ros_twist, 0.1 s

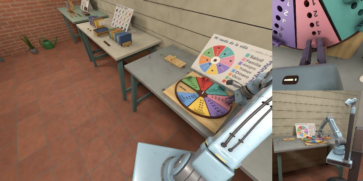R 499 -321 905, 11 30 -95, 94 -34 0, 14. Base. Camera 16 197 1448, 64 11 -76, 16 -99 0

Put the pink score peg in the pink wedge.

twist: {linear: {x: 0.000, y: -0.001, z: -0.011}, angular: {x: 0.00, y: 0.00, z: 0.00}}
gripper: {position: 0.000}
cmd_vel: {linear: {x: 0.000, y: 0.000}, angular: {z: 0.00}}
